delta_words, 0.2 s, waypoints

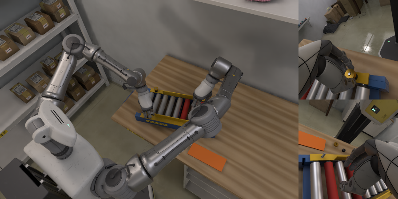R 169 946 630, 0 100 0, -83 0 -56, 36, tips 14 24 134, 25 77 135, 7 76 135, -11 43 71. L -142 1008 636, 0 100 0, -33 0 94, 19, tips 16 -32 134, 26 -67 135, 6 -67 134, -11 -46 60. Base. Camera 1103, -10 80 59, 99 12 0

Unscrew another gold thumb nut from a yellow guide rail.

R right 0 open 1t500499500i500500500m500499500r500500499 L down 1 ccw 20 close 15t502470488i497516494m499513494r500500500
